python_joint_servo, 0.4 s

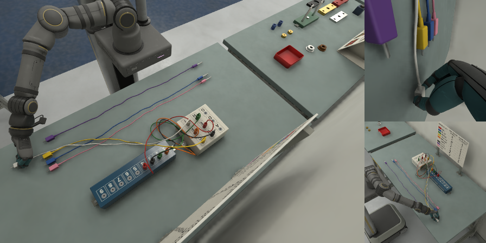R joints 99 78 53 64 -59 9 -61, 323 -615 13, -3 -70 -71, 100 -4 -1, 4, tips 13 28 103, 13 52 104, 5 37 54. Torso joints 578. Base. Camera 804 -329 747, -33 36 -87, 62 78 10
arm.servo_j([1.734, 1.356, 0.930, 1.125, -1.024, 0.158, -1.068])
arm.gripper.move(0.004)
arm.move_thumb(0.013, 0.028, 0.103)
arm.move_index(0.013, 0.052, 0.104)
arm.move_middle(0.005, 0.037, 0.054)
torso.move(0.578)
base.move(0.000, 0.000, 0.000)

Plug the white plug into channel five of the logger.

arm.servo_j([1.758, 1.218, 0.904, 1.236, -0.998, 0.158, -0.993])
arm.gripper.move(0.000)
arm.move_thumb(0.013, 0.032, 0.102)
arm.move_index(0.014, 0.046, 0.102)
arm.move_middle(0.005, 0.038, 0.052)
